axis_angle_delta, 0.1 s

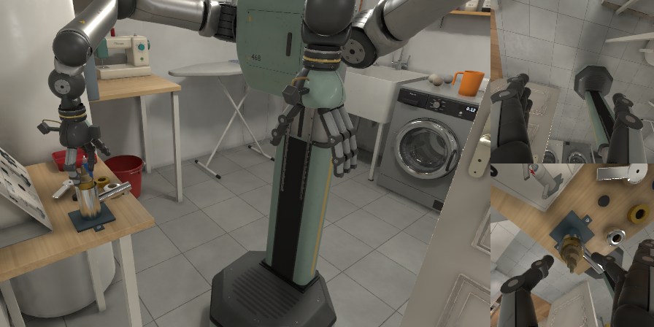R 620 -207 143, 0 0 -100, -75 -66 0, 59, tips 0 -39 145, 23 100 131, 0 38 147, -23 102 129. L 422 332 332, 0 0 -100, 0 -100 0, 126, tips 0 76 145, 23 -74 147, 0 -74 147, -23 -74 147. Base. Camera 913 622 573, -67 -60 -44, -68 73 5

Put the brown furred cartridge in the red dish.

right position: 0.0 0.0 -0.1; gripper: 5.5; thumb: 0.0 0.3 0.0; index: 0.0 0.2 -0.2; middle: 0.0 -0.3 0.0; ring: 0.0 0.0 0.0
left position: 0.0 0.0 0.0
base: 0.0 0.0 0.0
